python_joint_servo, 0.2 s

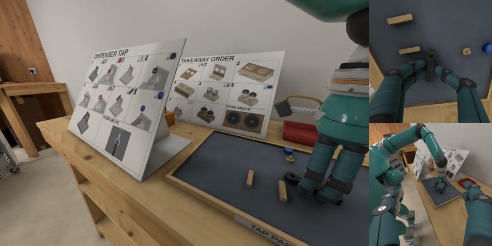R joints 21 61 30 118 134 -84 54, 335 -249 1169, 11 95 -29, 99 -13 -3, 126, tips 0 -75 146, 12 74 147, -12 74 147. L joints 117 37 -112 98 -72 55 77, 441 40 888, 0 0 -100, 100 5 0, 18, tips 0 18 145, 12 -19 146, -12 -17 147. Torso joints 471. Base. Head 48 22. Camera 170 69 1059, 62 69 -37, 74 -67 0
right.servo_j([0.369, 1.057, 0.522, 2.052, 2.330, -1.464, 0.947])
right.gripper.move(0.126)
right.move_thumb(0.000, -0.075, 0.146)
right.move_index(0.012, 0.074, 0.147)
right.move_middle(-0.012, 0.074, 0.147)
left.servo_j([2.045, 0.643, -1.963, 1.714, -1.250, 0.962, 1.350])
left.gripper.move(0.018)
left.move_thumb(0.000, 0.018, 0.145)
left.move_index(0.012, -0.019, 0.146)
left.move_middle(-0.012, -0.017, 0.147)
torso.move(0.471)
base.move(0.000, 0.000, 0.000)
head.move(0.836, 0.382)

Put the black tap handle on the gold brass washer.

left.gripper.move(0.010)
left.move_thumb(0.000, 0.013, 0.145)
left.move_index(0.012, -0.014, 0.146)
left.move_middle(-0.012, -0.012, 0.147)
base.move(0.000, 0.000, 0.001)
